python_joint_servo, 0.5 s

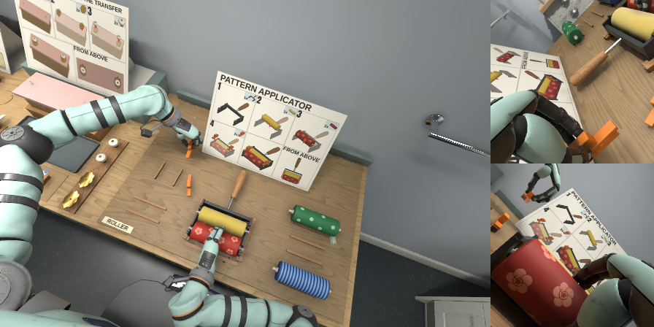R joints 42 23 -85 130 13 -140 133, 352 -10 48, 59 1 -81, 81 5 59, 56, tips 13 5 104, 18 73 105, 4 74 105. L joints 77 60 -66 78 133 -70 -31, 578 195 116, 1 1 -100, -25 97 1, 7, tips 13 -27 104, 18 -46 106, 4 -47 106. Torso joints 230. Base. Camera 225 -77 793, 48 11 -87, 39 -91 11
right.servo_j([0.740, 0.395, -1.483, 2.266, 0.225, -2.443, 2.328])
right.gripper.move(0.056)
right.move_thumb(0.013, 0.005, 0.104)
right.move_index(0.018, 0.073, 0.105)
right.move_middle(0.004, 0.074, 0.105)
left.servo_j([1.341, 1.043, -1.154, 1.361, 2.324, -1.223, -0.539])
left.gripper.move(0.007)
left.move_thumb(0.013, -0.027, 0.104)
left.move_index(0.018, -0.046, 0.106)
left.move_middle(0.004, -0.047, 0.106)
torso.move(0.230)
base.move(0.000, 0.000, 0.000)

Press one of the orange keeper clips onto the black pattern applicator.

right.servo_j([0.716, 0.377, -1.441, 2.320, 0.244, -2.487, 2.278])
right.gripper.move(0.063)
right.move_thumb(0.013, 0.001, 0.105)
right.move_index(0.018, 0.077, 0.105)
right.move_middle(0.004, 0.077, 0.105)
left.servo_j([1.337, 1.161, -1.183, 1.831, 2.165, -1.076, -0.299])
left.gripper.move(0.000)
left.move_thumb(0.014, -0.038, 0.100)
left.move_index(0.017, -0.038, 0.103)
left.move_middle(0.004, -0.043, 0.104)
